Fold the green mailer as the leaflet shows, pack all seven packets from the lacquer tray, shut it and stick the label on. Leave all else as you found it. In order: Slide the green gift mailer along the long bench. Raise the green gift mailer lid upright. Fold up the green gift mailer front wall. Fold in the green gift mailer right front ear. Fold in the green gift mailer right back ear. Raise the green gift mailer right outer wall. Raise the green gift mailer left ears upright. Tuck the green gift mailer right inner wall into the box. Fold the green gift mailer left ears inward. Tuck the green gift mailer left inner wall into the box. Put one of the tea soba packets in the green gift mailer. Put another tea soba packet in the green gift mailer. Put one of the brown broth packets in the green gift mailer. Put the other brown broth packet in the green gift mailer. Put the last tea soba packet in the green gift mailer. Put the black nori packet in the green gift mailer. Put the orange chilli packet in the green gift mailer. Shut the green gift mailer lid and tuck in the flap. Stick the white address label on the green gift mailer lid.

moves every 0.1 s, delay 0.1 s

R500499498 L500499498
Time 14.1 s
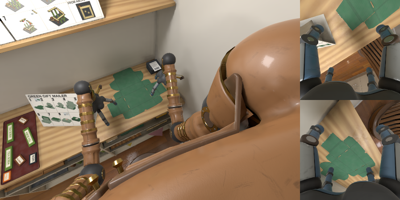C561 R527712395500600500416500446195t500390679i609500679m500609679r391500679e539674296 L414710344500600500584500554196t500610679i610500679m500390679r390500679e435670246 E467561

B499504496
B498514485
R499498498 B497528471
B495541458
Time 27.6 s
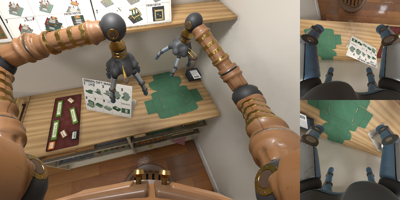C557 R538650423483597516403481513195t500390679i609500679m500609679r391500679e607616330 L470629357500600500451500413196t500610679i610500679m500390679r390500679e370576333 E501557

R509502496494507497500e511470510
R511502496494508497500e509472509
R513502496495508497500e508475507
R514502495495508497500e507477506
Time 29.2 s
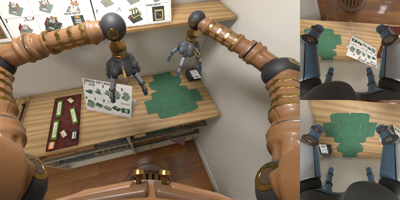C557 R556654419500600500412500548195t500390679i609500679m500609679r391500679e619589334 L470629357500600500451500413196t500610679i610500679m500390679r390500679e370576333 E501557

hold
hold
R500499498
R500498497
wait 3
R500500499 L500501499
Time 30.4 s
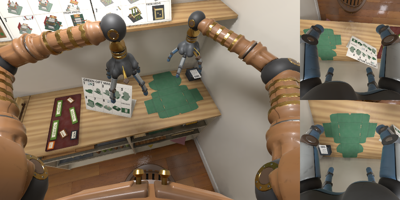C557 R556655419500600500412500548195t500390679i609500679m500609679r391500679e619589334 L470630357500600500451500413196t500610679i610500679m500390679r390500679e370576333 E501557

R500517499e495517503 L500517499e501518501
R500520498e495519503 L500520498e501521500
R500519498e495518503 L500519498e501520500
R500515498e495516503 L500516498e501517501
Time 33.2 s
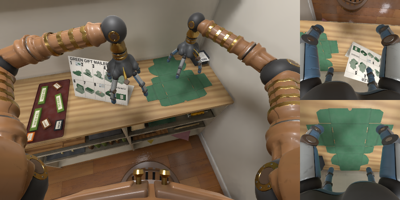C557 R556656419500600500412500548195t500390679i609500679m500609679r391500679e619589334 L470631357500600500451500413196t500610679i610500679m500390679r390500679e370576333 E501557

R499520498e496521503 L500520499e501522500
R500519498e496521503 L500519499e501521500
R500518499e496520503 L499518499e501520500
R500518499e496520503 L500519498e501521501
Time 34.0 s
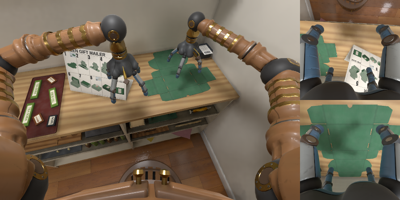C557 R556656419500600500412500548195t500390679i609500679m500609679r391500679e619590335 L470631357500600500451500413196t500610679i610500679m500390679r390500679e370577334 E501557

R500517498e496519503 L500517499e501519501
R500518498e496520503 L500518499e501520501
R500518499e496520503 L500519498e501521501
R500516499e496519503 L500516499e501519501
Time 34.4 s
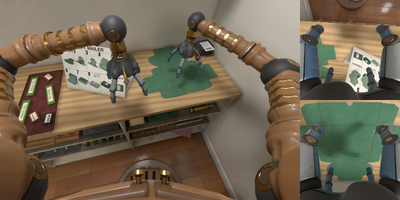C557 R556655419500600500412500548195t500390679i609500679m500609679r391500679e619589335 L470630357500600500451500413196t500610679i610500679m500390679r390500679e370577334 E501557

R500512499e496516503 L500512499e501516501
R500508499e496511503 L500509499e501512501
R500505498e496506504 L500505498
hold
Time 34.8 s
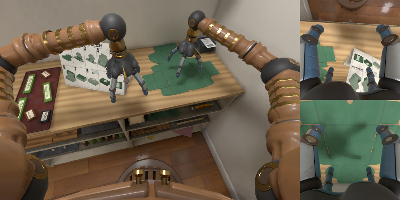C557 R556654419500600500412500548195t500390679i609500679m500609679r391500679e619588335 L470629357500600500451500413196t500610679i610500679m500390679r390500679e370576334 E501557

L500500499
hold
R500500499
hold
R498501503
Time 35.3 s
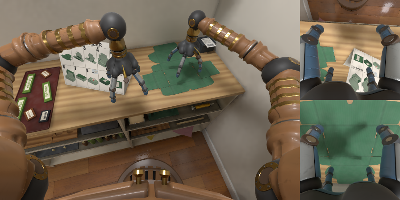C557 R556654419500600500412500548195t500390679i609500679m500609679r391500679e619588335 L470629357500600500451500413196t500610679i610500679m500390679r390500679e370576334 E501557

R493508516
R489515530
R486520537500500499500
R487523534
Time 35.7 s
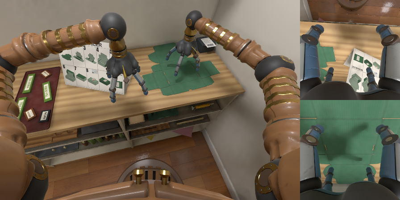C557 R553659429499600499412500548195t500390679i609500679m500609679r391500679e607589342 L470629358500600500451500413196t500610679i610500679m500390679r390500679e370576334 E501557

R492526519
R498526504e486510504
R501522498e494509500
R501517498e494508500
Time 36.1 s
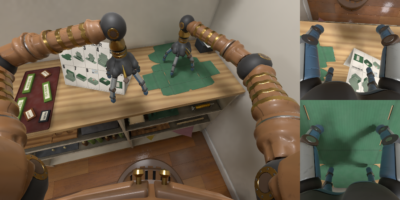C557 R551670435500600499412501548195t500390679i609500679m500609679r391500679e600593344 L470629357500600500451500413196t500610679i610500679m500390679r390500679e370576334 E501557

R500511499 L500500499
R500507498
R500507499
hold
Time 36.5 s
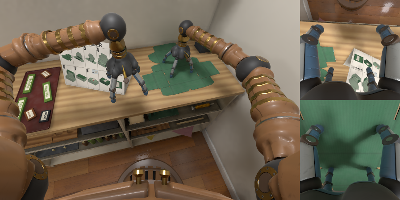C557 R551673436500600500412500548195t500390679i610500679m500610679r390500679e600594344 L470629358500600500451500413196t500610679i610500679m500390679r390500679e370576334 E501557

hold
R498507495
R496507491
R492507486r500501500
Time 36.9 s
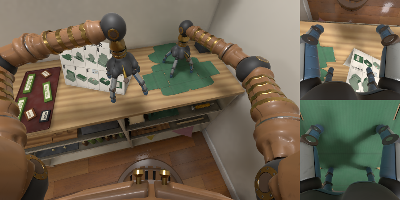C557 R550673436500600500412500548195t500389679i609500679m499610679r389500678e600594344 L470629358500600500451500413196t500610679i610500679m500390679r390500679e370576334 E501557

R489507480t500502501r502501501
R486506475
R484506473m503498501r504500502
R483507471r505500502e506508495
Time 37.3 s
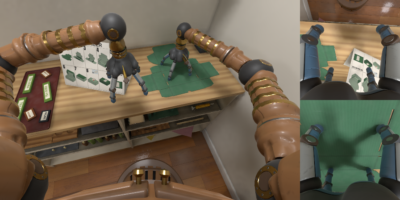C557 R545673427500600500412500548195t500389679i610500679m498611678r388500678e604597341 L470629358500600500451500413196t500610679i610500679m500390679r390500679e370576334 E501557

R482507469t500503501r505500502e507509494
R481507467m503497501r506500502e506510494
R481507467500501500500i499501501
R481507468t500503501m503496502
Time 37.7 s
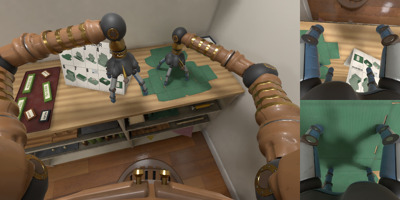C557 R537673414500600500413500549195t500390679i610500679m500611678r389500679e609599338 L470629358500600500451500413196t500610679i610500679m500390679r390500679e370576334 E501557

R482507469r505500502
R483507470i498500501
R483507471m502496501r505499502e500508497
R485506474
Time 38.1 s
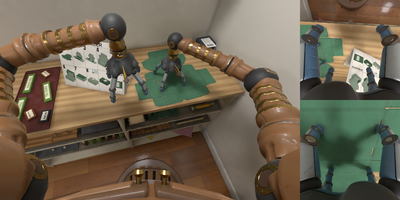C557 R530673403500600500413500549195t500390679i610500679m500611679r390500679e610602336 L470629358500600500451500413196t500610679i610500679m500390679r390500679e370576334 E501557

R487506477
R490506482t500503501
R493506487
R496506492i497500500
